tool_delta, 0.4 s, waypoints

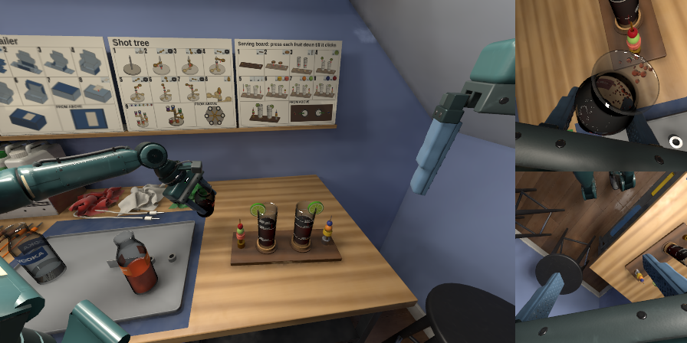R 225 103 143, 0 100 0, -90 0 44, 110. L -156 361 470, 49 84 23, -34 42 -84, 58. Base. Head 26 29. Camera 509, 0 48 88, 100 0 0

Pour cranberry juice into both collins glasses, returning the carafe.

R500500500 L424554471487521474488
